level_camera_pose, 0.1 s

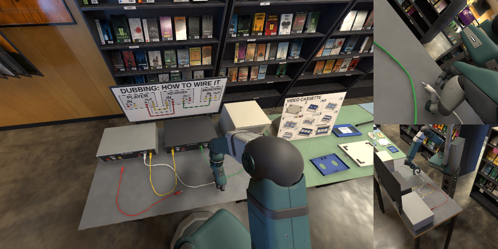R 165 740 182, -10 99 -3, 25 -1 -97, 14, tips 17 27 106, 17 67 108, 6 43 74. Base. Head 57 51. Camera 750, 0 78 62, 100 0 0
R541685295490599497525499403014t500500500i500500500m500500500 B500500500 E500500

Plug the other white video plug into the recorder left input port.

R541688295490599497525499403014t500499500i499500500
